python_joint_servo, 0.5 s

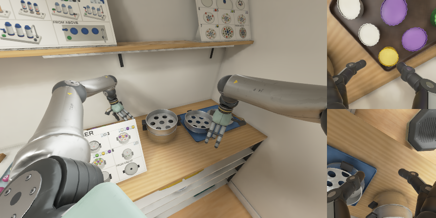R joints 117 -15 -132 55 -61 48 -18, 625 62 189, 1 0 -100, -100 -2 -1, 65, tips 0 -42 145, 23 102 129, 0 40 147, -23 102 129. L joints 113 68 -138 50 -75 33 -8, 454 684 81, 2 -16 -99, -17 97 -17, 58, tips 0 38 145, 23 -103 129, 0 -37 146, -23 -103 129. Torso joints 754. Base. Head 36 35. Camera 127 56 637, 66 47 -58, 58 -81 0
right.servo_j([2.042, -0.259, -2.309, 0.962, -1.070, 0.843, -0.321])
right.gripper.move(0.065)
right.move_thumb(0.000, -0.042, 0.145)
right.move_index(0.023, 0.102, 0.129)
right.move_middle(0.000, 0.040, 0.147)
right.move_ring(-0.023, 0.102, 0.129)
left.servo_j([1.969, 1.186, -2.415, 0.878, -1.317, 0.573, -0.147])
left.gripper.move(0.058)
left.move_thumb(0.000, 0.038, 0.145)
left.move_index(0.023, -0.103, 0.129)
left.move_middle(0.000, -0.037, 0.146)
left.move_ring(-0.023, -0.103, 0.129)
torso.move(0.754)
base.move(0.000, 0.000, 0.000)
head.move(0.621, 0.618)

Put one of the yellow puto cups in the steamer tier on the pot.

right.servo_j([2.042, -0.259, -2.309, 0.962, -1.070, 0.844, -0.321])
right.move_index(0.023, 0.102, 0.130)
right.move_middle(0.000, 0.041, 0.147)
right.move_ring(-0.023, 0.102, 0.130)
left.servo_j([1.886, 1.178, -2.396, 0.819, -1.259, 0.616, -0.095])
left.move_thumb(0.000, 0.039, 0.145)
left.move_index(0.023, -0.102, 0.129)
left.move_middle(0.000, -0.038, 0.146)
left.move_ring(-0.023, -0.102, 0.129)
head.move(0.619, 0.619)
